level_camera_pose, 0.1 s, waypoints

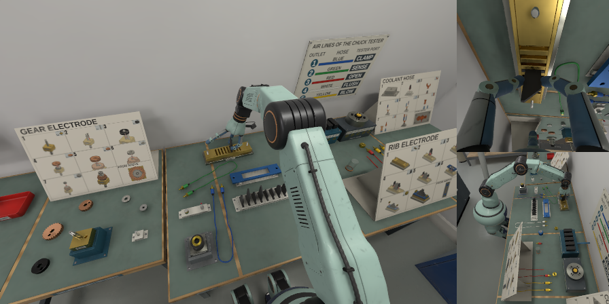R 4 582 608, -28 96 -5, -17 -11 -98, 91, tips 0 -24 147, 19 12 147, -98 57 127. Base. Camera 650, 0 72 69, 100 0 0
R501646402472596495483489402091t500500500i500500500m500500500 B500500500

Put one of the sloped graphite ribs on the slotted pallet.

R501645402472596495483489402077t500499499i500498499
